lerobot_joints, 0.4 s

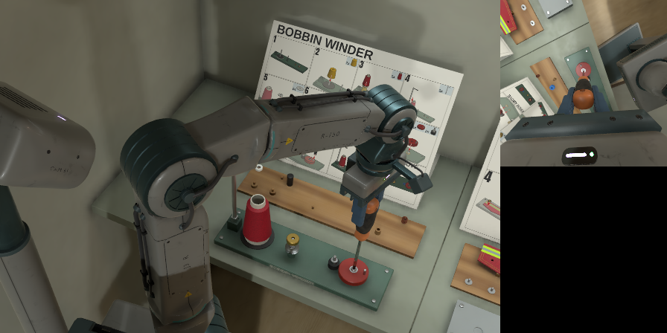R joints 55 -6 14 112 1 74 75, 321 -224 202, 0 0 -100, -89 46 0, 31. Torso joints 356. Base. Camera -419 -249 1046, 66 21 -72, 31 -95 1
{"j1.pos": 55.4, "j2.pos": -6.1, "j3.pos": 13.6, "j4.pos": 112.3, "j5.pos": 1.3, "j6.pos": 73.7, "j7.pos": 75.1, "grip.pos": 28, "t1.pos": 355.7, "forward.pos": 0.0, "left.pos": 0.0, "turn_left.pos": 0.0}

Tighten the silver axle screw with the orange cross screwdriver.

{"j1.pos": 57.7, "j2.pos": -6.0, "j3.pos": 15.6, "j4.pos": 112.5, "j5.pos": 1.7, "j6.pos": 73.4, "j7.pos": 127.5, "grip.pos": 20, "t1.pos": 355.5, "forward.pos": 0.1, "left.pos": 0.0, "turn_left.pos": 0.0}
